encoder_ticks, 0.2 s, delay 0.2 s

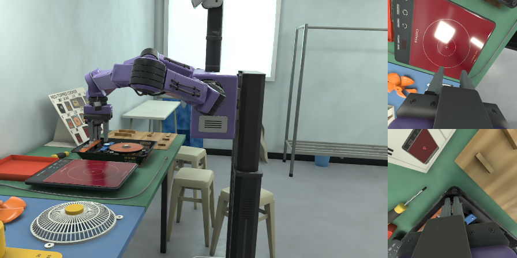R joints 118 -13 -18 71 44 -60 45, 607 -250 59, 0 0 -100, -69 -73 0, 8. L joints 120 52 63 112 -45 -97 -2, 466 205 179, 0 1 -100, -100 -7 0, 41. Torso joints 734. Base. Camera 108 1468 510, 1 -98 -22, -100 -1 4
3393,1899,1849,2860,2547,1360,2555,8,3413,2637,2762,3322,1539,941,2030,41,734,0,0,2048

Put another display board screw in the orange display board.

3394,1892,1839,2866,2566,1358,3219,0,3413,2638,2762,3322,1540,940,2029,41,733,0,0,2048
